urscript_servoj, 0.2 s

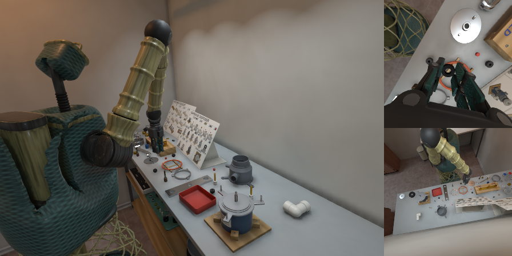R joints 152 12 25 135 -44 -30 -21, 498 -94 122, -1 1 -100, 98 -19 -1, 27. Torso joints 529. Base. Camera -473 -921 667, 82 48 -32, 49 -87 -7
servoj([2.6527, 0.2034, 0.4389, 2.3632, -0.7679, -0.5277, -0.3725])
rq_move(194)
set_torso([0.529])
set_base([0.000, 0.000, 0.0000])

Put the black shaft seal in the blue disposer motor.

servoj([2.6712, 0.2284, 0.3081, 2.3230, -0.7219, -0.5293, -0.2979])
rq_move(219)
set_base([0.000, 0.000, -0.0006])
